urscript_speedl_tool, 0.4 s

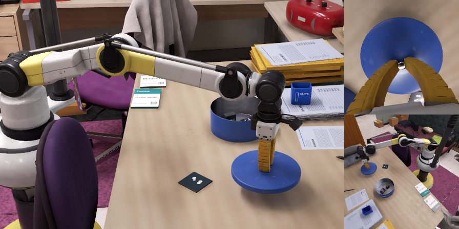R 239 929 1325, 0 100 0, -35 0 -94, 14. Camera 1007, -2 49 87, 100 3 0

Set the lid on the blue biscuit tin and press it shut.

speedl(in_tool([-0.034, -0.069, -0.128, 0.00, 0.00, 0.00]), a=5)
rq_move(255)
